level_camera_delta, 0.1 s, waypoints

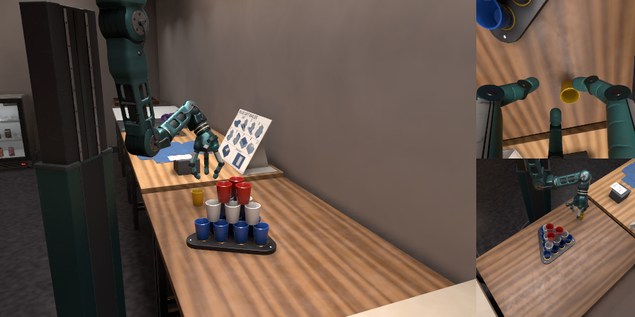R -115 420 1287, 0 100 0, -91 1 42, 54, tips 0 -36 152, 31 18 152, -30 17 152. Base. Camera 1352, 0 27 96, 100 -1 0

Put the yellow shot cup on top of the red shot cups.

R469545547500495500500i500500500m500500500 B500500500
